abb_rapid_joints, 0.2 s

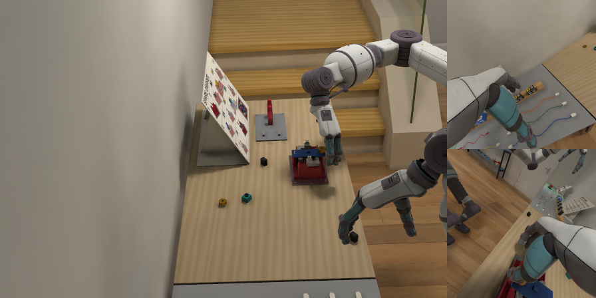R joints 126 68 -87 111 122 -72 -58, 625 -260 94, 0 0 -100, -10 100 0, 66, tips 29 12 153, 34 98 155, 9 98 155. L joints 97 64 -11 117 74 -114 31, 613 432 350, 0 0 -100, -100 0 0, 119, tips 21 14 152, 30 -130 154, 6 -130 154. Torso joints 284. Base. Camera 872 1468 1257, 5 -84 -54, -100 -2 -7
T_ROB_R: MoveAbsJ [126.0,68.3,-86.9,110.5,121.6,-71.5,-57.6], vmax, fine, tool0;
T_ROB_R: g_MoveTo 65.6;
T_ROB_R: Set_thumb [28.8,12.1,153.4];
T_ROB_R: Set_index [33.9,97.9,154.8];
T_ROB_R: Set_middle [8.9,98.2,154.6];
T_ROB_L: MoveAbsJ [97.3,63.6,-11.1,116.6,74.0,-113.8,31.5], vmax, fine, tool0;
T_ROB_L: g_MoveTo 119.0;
T_ROB_L: Set_thumb [21.4,13.5,151.9];
T_ROB_L: Set_index [29.9,-129.6,153.6];
T_ROB_L: Set_middle [5.8,-130.1,154.5];
Set_torso [283.9];
Set_base [0.0,0.0,0.0];

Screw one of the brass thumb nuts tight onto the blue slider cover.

T_ROB_R: MoveAbsJ [125.7,66.7,-86.6,109.3,121.4,-71.4,-57.2], vmax, fine, tool0;
T_ROB_R: g_MoveTo 60.7;
T_ROB_R: Set_thumb [22.5,17.5,153.4];
T_ROB_R: Set_middle [8.8,98.0,154.5];
Set_base [0.2,0.2,0.0];
